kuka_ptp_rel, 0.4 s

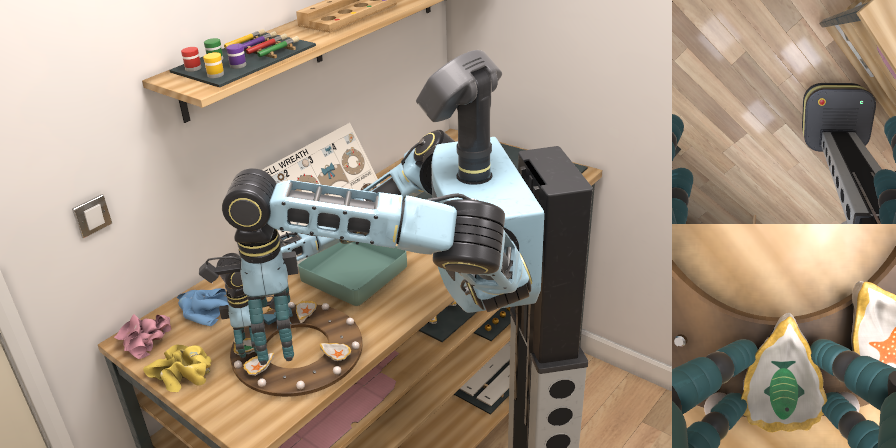R joints 48 15 -43 55 39 -89 -68, 572 -184 44, 0 0 -100, -3 100 0, 29, tips 19 -23 130, 19 22 130, -19 31 131, -19 -32 131. L joints -17 141 28 76 -43 102 -78, 452 357 524, 0 0 -100, 0 -100 0, 112, tips 19 66 131, 19 -66 131, -19 -66 131, -19 66 131. Torso joints 772. Base. Camera 366 1255 1242, -2 -85 -53, -99 9 -10

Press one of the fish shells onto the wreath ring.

R: PTP_REL {A1 0.04, A2 -0.58, A3 -0.19, A4 -1.65, A5 -0.19, A6 1.15, A7 -0.47}
R: GRIP(13.9)
L: PTP_REL {A1 -0.21, A2 0.10, A3 0.03, A4 -0.22, A5 0.02, A6 -0.01, A7 -0.09}
